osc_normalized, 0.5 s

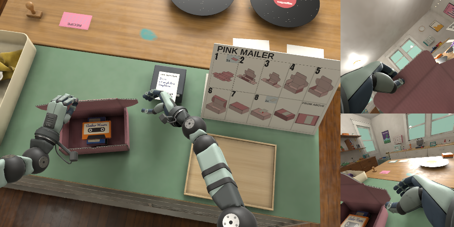R 646 -185 169, 8 86 -50, 100 -9 0, 35, tips 13 16 105, 17 63 105, 3 63 105, -10 64 102. L 613 23 239, 72 -27 -64, -64 9 -76, 0, tips 17 -39 102, 17 -48 106, 6 -45 105, -11 -42 102. Base. Camera 224 -263 1100, 38 0 -92, 1 -100 1

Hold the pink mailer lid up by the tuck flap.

[0.000, 0.000, 0.000, 0.000, 0.000, 0.000, 0.13, 0.000, 0.000, 0.000, 0.000, 0.000, 0.000, 0.000, 0.000, 0.000, 0.000, 0.000, 0.000, 0.004, 0.000, -0.004, -0.005, -0.022, -0.003, 1.00, 0.000, 0.000, 0.000, 0.000, 0.000, 0.000, 0.000, 0.000, 0.000, 0.000, 0.000, 0.000, 0.000, 0.000, 0.000]
